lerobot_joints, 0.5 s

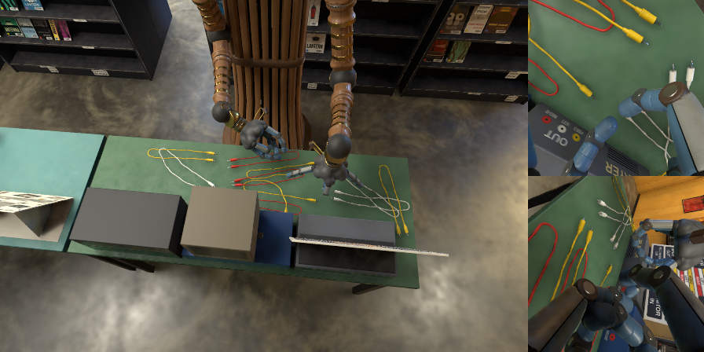R joints 10 -21 -20 114 56 -62 -16, 476 103 926, 38 85 -37, 85 -15 51, 0, tips 0 16 154, 19 0 179, 0 -25 111, -20 0 179. L joints 57 15 -60 107 14 -113 4, 579 290 896, 0 0 -100, -100 6 0, 9, tips 0 18 163, 146 0 157, 0 -11 157, -135 0 166. Torso joints 499. Base. Camera 1098 121 2061, -41 -6 -91, -9 100 -3
{"right_j1.pos": 9.9, "right_j2.pos": -21.2, "right_j3.pos": -20.3, "right_j4.pos": 113.8, "right_j5.pos": 55.6, "right_j6.pos": -61.6, "right_j7.pos": -16.1, "right_grip.pos": 0, "right_thumb_x.pos": 0.0, "right_thumb_y.pos": 16.4, "right_thumb_z.pos": 154.2, "right_index_x.pos": 19.4, "right_index_y.pos": 0.0, "right_index_z.pos": 178.5, "right_middle_x.pos": -0.1, "right_middle_y.pos": -24.5, "right_middle_z.pos": 111.1, "right_ring_x.pos": -20.2, "right_ring_y.pos": -0.5, "right_ring_z.pos": 179.3, "left_j1.pos": 56.7, "left_j2.pos": 14.8, "left_j3.pos": -59.7, "left_j4.pos": 106.8, "left_j5.pos": 14.0, "left_j6.pos": -113.5, "left_j7.pos": 4.2, "left_grip.pos": 5, "left_thumb_x.pos": 0.0, "left_thumb_y.pos": 18.1, "left_thumb_z.pos": 163.2, "left_index_x.pos": 146.0, "left_index_y.pos": 0.1, "left_index_z.pos": 157.3, "left_middle_x.pos": 0.3, "left_middle_y.pos": -10.5, "left_middle_z.pos": 156.9, "left_ring_x.pos": -135.1, "left_ring_y.pos": 0.4, "left_ring_z.pos": 166.2, "t1.pos": 499.4, "forward.pos": 0.0, "left.pos": 0.0, "turn_left.pos": 0.0}

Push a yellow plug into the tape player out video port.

{"right_j1.pos": 9.9, "right_j2.pos": -21.2, "right_j3.pos": -20.3, "right_j4.pos": 113.8, "right_j5.pos": 55.6, "right_j6.pos": -61.6, "right_j7.pos": -16.1, "right_grip.pos": 0, "right_thumb_x.pos": 0.0, "right_thumb_y.pos": 19.3, "right_thumb_z.pos": 151.0, "right_index_x.pos": 19.5, "right_index_y.pos": 0.0, "right_index_z.pos": 178.5, "right_middle_x.pos": -0.1, "right_middle_y.pos": -25.7, "right_middle_z.pos": 113.1, "right_ring_x.pos": -19.9, "right_ring_y.pos": -0.7, "right_ring_z.pos": 179.1, "left_j1.pos": 56.7, "left_j2.pos": 14.9, "left_j3.pos": -59.7, "left_j4.pos": 106.8, "left_j5.pos": 14.0, "left_j6.pos": -113.5, "left_j7.pos": 4.2, "left_grip.pos": 42, "left_thumb_x.pos": 0.0, "left_thumb_y.pos": 54.7, "left_thumb_z.pos": 178.9, "left_index_x.pos": 145.6, "left_index_y.pos": 0.1, "left_index_z.pos": 157.6, "left_middle_x.pos": 0.4, "left_middle_y.pos": -52.2, "left_middle_z.pos": 177.6, "left_ring_x.pos": -146.0, "left_ring_y.pos": 0.4, "left_ring_z.pos": 157.0, "t1.pos": 499.4, "forward.pos": -0.1, "left.pos": 0.0, "turn_left.pos": 0.0}
